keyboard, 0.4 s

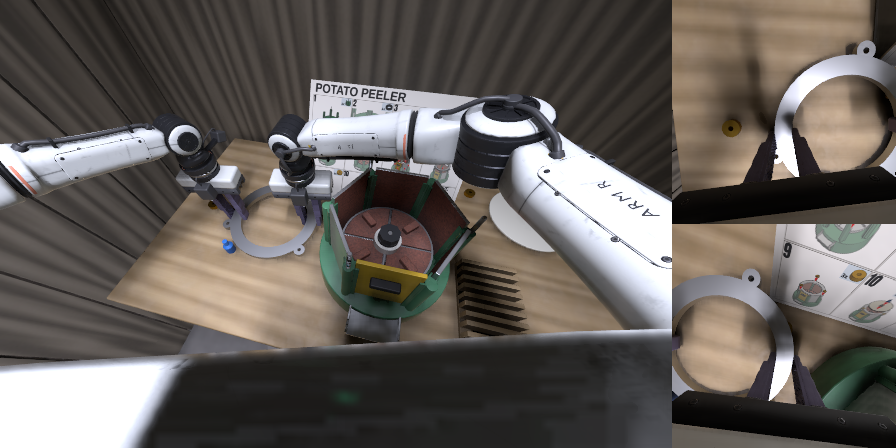R -65 497 349, 5 100 4, 99 -5 -10, 28. L -275 507 375, 5 100 4, 99 -5 -10, 28. Base. Head -3 56. Camera 522, 0 83 56, 100 0 0

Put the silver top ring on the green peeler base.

R> z16 L> f1 z16
